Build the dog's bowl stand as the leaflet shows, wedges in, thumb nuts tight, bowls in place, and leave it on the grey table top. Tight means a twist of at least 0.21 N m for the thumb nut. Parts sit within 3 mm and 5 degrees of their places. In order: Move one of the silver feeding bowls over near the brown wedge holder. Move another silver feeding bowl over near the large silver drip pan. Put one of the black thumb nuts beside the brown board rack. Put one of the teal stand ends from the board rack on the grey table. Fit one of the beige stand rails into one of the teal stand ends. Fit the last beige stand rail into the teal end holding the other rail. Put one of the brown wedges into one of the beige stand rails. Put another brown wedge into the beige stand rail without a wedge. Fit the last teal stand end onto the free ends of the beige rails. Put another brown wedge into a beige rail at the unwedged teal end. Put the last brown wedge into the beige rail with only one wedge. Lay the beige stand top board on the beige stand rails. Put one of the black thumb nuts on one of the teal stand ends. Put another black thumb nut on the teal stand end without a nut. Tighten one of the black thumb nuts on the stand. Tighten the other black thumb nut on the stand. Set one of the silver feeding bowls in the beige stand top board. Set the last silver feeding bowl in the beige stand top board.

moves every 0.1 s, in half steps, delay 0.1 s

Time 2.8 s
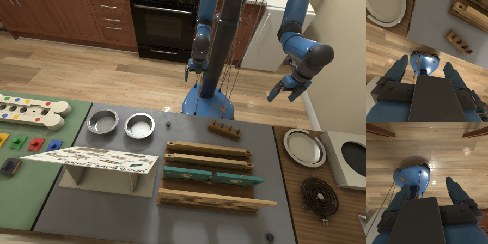C559 R532679433500600500400500491094e544639510 L623643372500600500400500490094e638608447

hold
B501499500
B504496499
L500500500 B507492497
B511489496
B515485495
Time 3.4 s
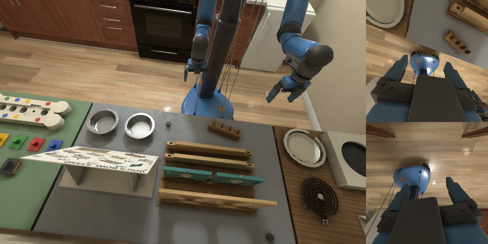C559 R530679431500600500400500491094e543639508 L620642370500600500400500491094e636608445

B519481493
B521478492
B524476491
B527473490
B529471489
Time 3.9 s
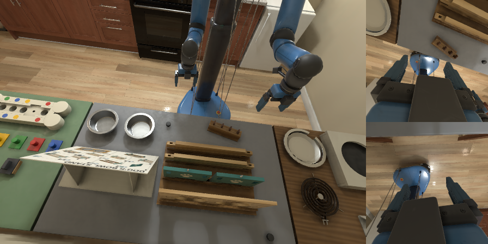C559 R516679420500600500400500494094e532639498 L605643357500600500400500494094e624608433

B530468489
B532467488
B534465488
B535464487
B535464487
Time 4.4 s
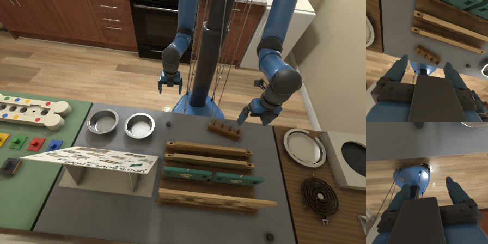C559 R495679405500600500400500499094e515639482 L580643337500600500400500498094e603608413

B535464487
B535464487
B535464487
B534466488
B532467489
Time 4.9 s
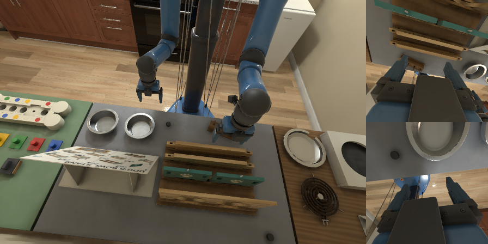C559 R470679389500600500400500504094e494639465 L552643317500600500400500503094e578608391

B530469489
B528471489
B526474490
B523476492
B520480493
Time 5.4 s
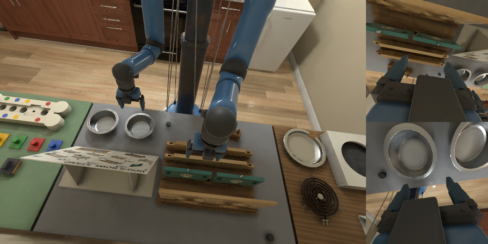C559 R449679377500600500400500508094e476639452 L528643302500600500400500507094e557608374

B517483494
B514486495
B510490496
B506494497
hold
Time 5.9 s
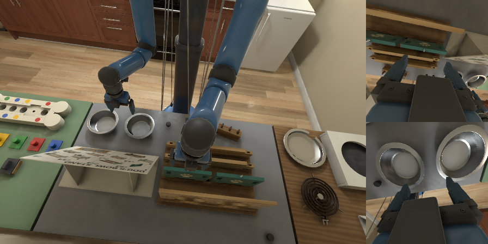C559 R439679371500600500400500510094e466639445 L516643294500600500400500509094e546608366

hold
hold
hold
hold
hold
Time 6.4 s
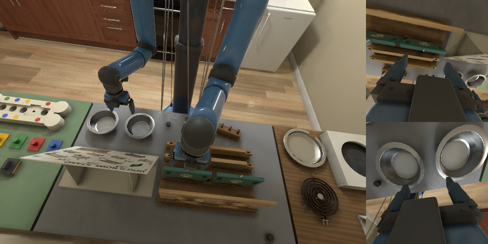C559 R439679371500600500400500510094e465639445 L517643295500600500400500510094e545608365

hold
hold
hold
hold
R500508500e500510500 L502508501e500510500
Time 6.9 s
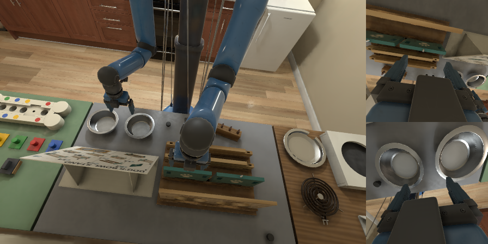C559 R439679371500600500400500510094e465639444 L516643295500600500400500510094e545608365

R500524500e500524500 L500524500e500524500
R500536500e500536500 L498536499e500536500
R500538500e500540500 L498538499e500538500
R500528500e500532500 L500528500e500530500
R500512500e500514500 L502512501
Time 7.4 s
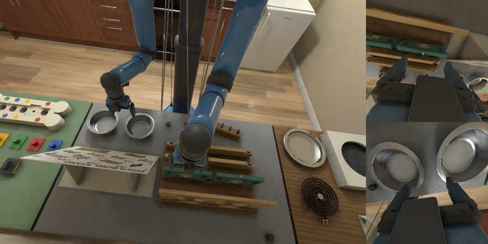C559 R439687371500600500400500510094e465646445 L516651295500600500400500510094e545615365

hold
hold
hold
hold
R476494492500496500474 L477516520502502501474
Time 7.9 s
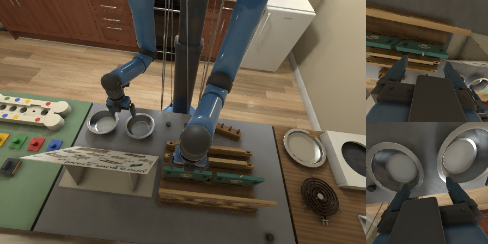C559 R439688371500600500400500510094e465648444 L516651295500600500400500510094e545617365

R451488482499492502500 L453532545503506502500
R429486481499488502500 L439542559505508504500
R418492485499486502500 L434546565505508504500
R416504488500484500500 L435548571505508504500
R423516491501484498500 L437546575505508506500
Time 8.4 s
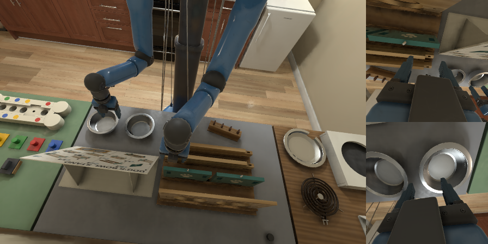C559 R422686367500600499400500500068e462648436 L502662309498600503401497516068e541622373

R445524496502490501500 L440546575505508506500
R467528500502494501500 L440548575505510504500
R485518503 L443546574505510504500
R496506502 L442544572503508502500
L443540570500508503500
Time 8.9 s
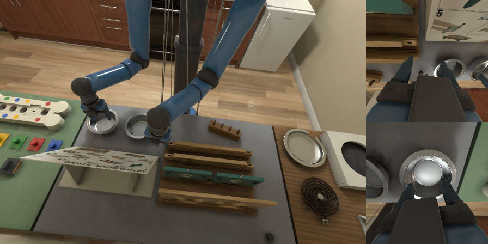C559 R411691366501600500400501492068e457647430 L486675329494600508403493524068e538630385

L444538573499508502500
L443538574498506499500
L444538576495506496500
L443534577492506497500
L444532576491506495500
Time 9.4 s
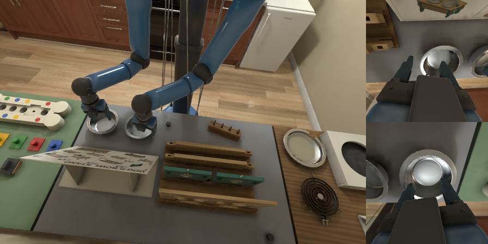C559 R412692366500600500400500492068e457647430 L470686350496600505405495530068e533633396

L452528562492504494500
L464524543494504495500
L480514523
hold
hold
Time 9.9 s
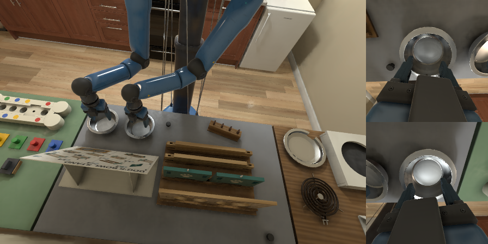C559 R411692366500600500400500492068e457647430 L460692362501600500406501534068e528633403

hold
R497518498500498500500 L498518499
R494538495 L496536499
R495550496 L494548501
R500554497 L496554502
